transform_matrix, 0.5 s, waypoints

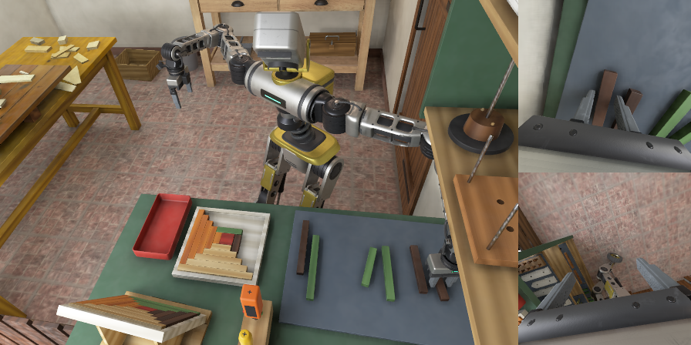R 199 -453 175, 0 0 -100, -87 -50 0, 110. L 170 704 33, 0 0 -100, 71 -71 0, 36. Base. Camera 828 750 1049, -44 -53 -72, -71 70 -8
right matrix: 0.499 -0.867 -0.003 0.199 -0.867 -0.499 0.000 -0.453 -0.001 0.002 -1.000 0.175; gripper: 0.110
left matrix: 0.707 0.707 0.000 0.170 0.707 -0.707 0.004 0.704 0.002 -0.003 -1.000 0.033; gripper: 0.036
base: 0.000 0.000 0.000

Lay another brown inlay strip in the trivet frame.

right matrix: 0.508 -0.861 -0.004 0.199 -0.861 -0.508 -0.002 -0.452 0.000 0.005 -1.000 0.174
left matrix: 0.707 0.707 0.000 0.171 0.707 -0.707 0.003 0.704 0.002 -0.002 -1.000 0.034; gripper: 0.012
